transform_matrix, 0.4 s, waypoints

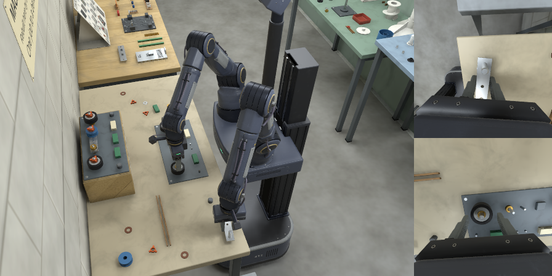R 390 114 68, 0 0 -100, 0 -100 0, 65. L 270 446 33, 0 0 -100, 99 -13 0, 29. Camera 551 1184 1304, -18 -68 -71, -97 26 0
right matrix: 1.000 -0.001 0.000 0.390 -0.001 -1.000 -0.001 0.114 0.000 0.001 -1.000 0.068; gripper: 0.065
left matrix: 0.125 0.992 -0.001 0.270 0.992 -0.125 0.000 0.446 0.000 -0.001 -1.000 0.033; gripper: 0.029

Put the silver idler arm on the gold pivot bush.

right matrix: 1.000 -0.001 0.000 0.399 -0.001 -1.000 -0.001 0.042 0.000 0.001 -1.000 0.119; gripper: 0.046
left matrix: 0.586 0.810 0.001 0.269 0.810 -0.586 0.003 0.365 0.003 -0.001 -1.000 0.047; gripper: 0.000
